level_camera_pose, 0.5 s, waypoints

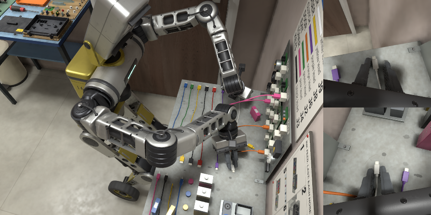R 187 924 398, 14 84 -53, -97 0 -25, 14. L 277 924 732, 36 82 45, 78 0 -63, 28. Base. Camera 939, -6 81 59, 100 8 0
R547731350514584447403500475014 L569731433536582545578500437028 B500500500

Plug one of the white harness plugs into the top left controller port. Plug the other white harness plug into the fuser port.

R546731350513584447403500475013 L569731433536582545578500437013
